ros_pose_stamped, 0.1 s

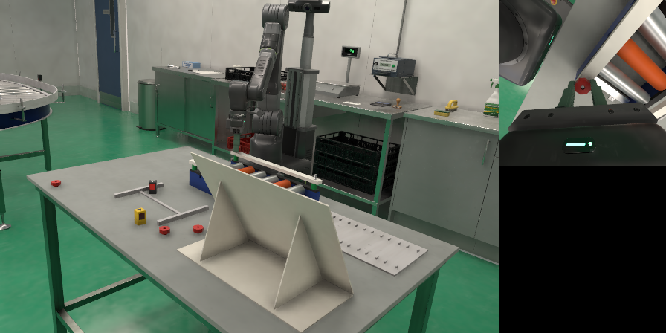R 295 54 117, 0 0 -100, 75 66 0, 29. Base. Camera 1420 1218 569, -68 -66 -31, -71 71 6
pose: {position: {x: 0.2949, y: 0.0542, z: 0.1165}, orientation: {x: -0.413, y: -0.911, z: -0.002, w: 0.001}}
gripper: {position: 0.0288}
base: {forward: 0.0000, left: 0.0000, turn_left: 0.000}

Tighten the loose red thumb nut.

pose: {position: {x: 0.2946, y: 0.0540, z: 0.1166}, orientation: {x: -0.586, y: -0.810, z: 0.002, w: 0.002}}
gripper: {position: 0.0226}
